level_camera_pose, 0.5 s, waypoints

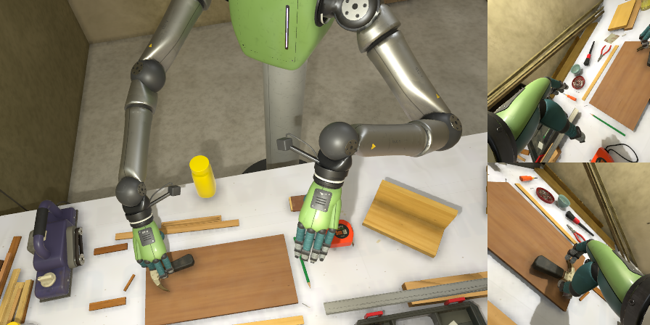R -283 947 352, 3 100 -8, 33 -9 -94, 47, tips 15 16 124, 23 78 125, 6 78 125, -10 40 66, -21 39 59. L 85 753 340, 0 100 0, 37 0 93, 96, tips 15 12 123, 21 -106 124, 4 -106 125, -13 -107 122, -28 -104 102. Camera 1019, -6 82 57, 100 7 0
R429737338503600492533491406047t500500500i500500500m500500500r500500500l500500500 L521688335500600500537500593096t500500500i500500500m500500500r500500500l500500500

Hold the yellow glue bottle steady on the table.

R429736339505600493532491406060t500492500i501508500m500509500l500500499
